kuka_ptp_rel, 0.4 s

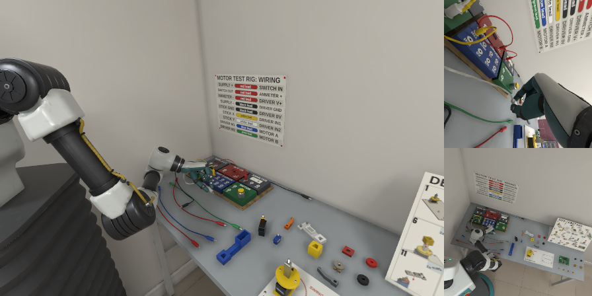R joints -11 22 97 -38 -94 60, 263 -506 96, -40 -42 -81, 43 -87 24, 1, tips 15 33 125, 16 55 126, 6 44 67, -10 41 60, -21 40 54. Torso joints 452. Base. Camera -459 -511 580, 91 -7 -41, -11 -99 -7

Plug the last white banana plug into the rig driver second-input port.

PTP_REL {A1 -0.60, A2 3.53, A3 5.48, A4 3.71, A5 0.50, A6 12.47}
GRIP(0.5)
